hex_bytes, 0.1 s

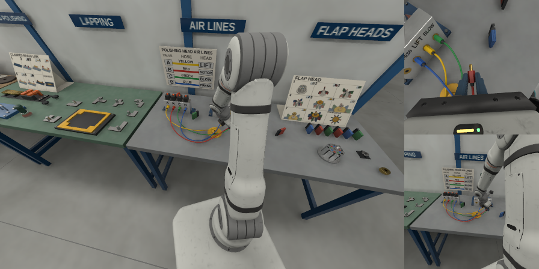R 172 570 581, 42 88 24, 49 0 -87, 16. Base. Head -15 48. Camera 665, 0 74 67, 100 0 0

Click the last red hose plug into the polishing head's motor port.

814704809868806741FEF800800800800800
